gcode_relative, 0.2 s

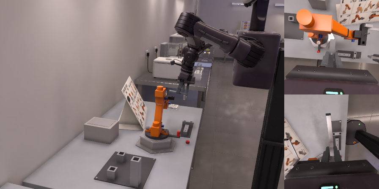R 429 -211 1028, -1 15 -99, -100 -9 0, 13. L 421 22 1112, 26 3 -96, 9 -100 -1, 17. Base. Camera 98 1473 1525, 34 -90 -29, -93 -36 4

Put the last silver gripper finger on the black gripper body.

T1 G91 G1 X19.0 Y12.6 Z25.4 A0.0 B0.0 C0.0 S0.0
T2 G91 G1 X0.0 Y0.0 Z0.0 A0.0 B0.0 C0.0 S0.3
